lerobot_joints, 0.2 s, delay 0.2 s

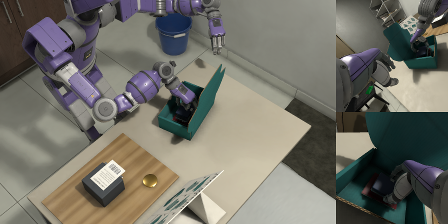R joints 81 6 -75 94 20 -88 68, 504 109 858, 0 0 -100, 99 14 0, 59, tips 16 8 125, 24 82 125, 6 82 126, -10 43 56. L joints 26 52 26 99 96 -75 -47, 465 384 969, 27 -26 -93, -69 62 -37, 31, tips 15 -24 125, 24 -70 125, 6 -70 125, -10 -40 66. Torso joints 425. Base. Camera 1157 -830 2246, -39 49 -78, 80 60 -3
{"right_j1.pos": 81.2, "right_j2.pos": 6.0, "right_j3.pos": -74.6, "right_j4.pos": 93.9, "right_j5.pos": 20.1, "right_j6.pos": -88.1, "right_j7.pos": 68.4, "right_grip.pos": 62, "right_thumb_x.pos": 15.6, "right_thumb_y.pos": 7.7, "right_thumb_z.pos": 124.6, "right_index_x.pos": 24.1, "right_index_y.pos": 81.8, "right_index_z.pos": 125.4, "right_middle_x.pos": 6.5, "right_middle_y.pos": 81.8, "right_middle_z.pos": 125.6, "right_ring_x.pos": -9.9, "right_ring_y.pos": 43.0, "right_ring_z.pos": 55.8, "left_j1.pos": 25.5, "left_j2.pos": 52.2, "left_j3.pos": 25.7, "left_j4.pos": 99.2, "left_j5.pos": 96.3, "left_j6.pos": -74.6, "left_j7.pos": -46.6, "left_grip.pos": 32, "left_thumb_x.pos": 15.3, "left_thumb_y.pos": -24.1, "left_thumb_z.pos": 124.7, "left_index_x.pos": 23.6, "left_index_y.pos": -69.7, "left_index_z.pos": 125.3, "left_middle_x.pos": 6.5, "left_middle_y.pos": -69.7, "left_middle_z.pos": 125.3, "left_ring_x.pos": -10.0, "left_ring_y.pos": -40.3, "left_ring_z.pos": 66.0, "t1.pos": 424.8, "forward.pos": 0.0, "left.pos": 0.0, "turn_left.pos": 0.0}

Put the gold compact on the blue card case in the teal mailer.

{"right_j1.pos": 85.0, "right_j2.pos": 14.1, "right_j3.pos": -68.8, "right_j4.pos": 106.0, "right_j5.pos": 27.3, "right_j6.pos": -95.5, "right_j7.pos": 65.8, "right_grip.pos": 81, "right_thumb_x.pos": 15.5, "right_thumb_y.pos": -0.2, "right_thumb_z.pos": 124.6, "right_index_x.pos": 24.2, "right_index_y.pos": 92.3, "right_index_z.pos": 125.5, "right_middle_x.pos": 6.5, "right_middle_y.pos": 93.5, "right_middle_z.pos": 125.7, "right_ring_x.pos": -9.9, "right_ring_y.pos": 42.0, "right_ring_z.pos": 60.8, "left_j1.pos": 25.4, "left_j2.pos": 52.1, "left_j3.pos": 25.6, "left_j4.pos": 99.2, "left_j5.pos": 96.2, "left_j6.pos": -74.5, "left_j7.pos": -46.7, "left_grip.pos": 32, "left_thumb_x.pos": 15.5, "left_thumb_y.pos": -23.9, "left_thumb_z.pos": 124.7, "left_index_x.pos": 23.7, "left_index_y.pos": -70.2, "left_index_z.pos": 126.0, "left_middle_x.pos": 6.4, "left_middle_y.pos": -69.5, "left_middle_z.pos": 124.9, "left_ring_x.pos": -10.0, "left_ring_y.pos": -40.3, "left_ring_z.pos": 66.9, "t1.pos": 425.8, "forward.pos": 0.0, "left.pos": 0.0, "turn_left.pos": 0.0}
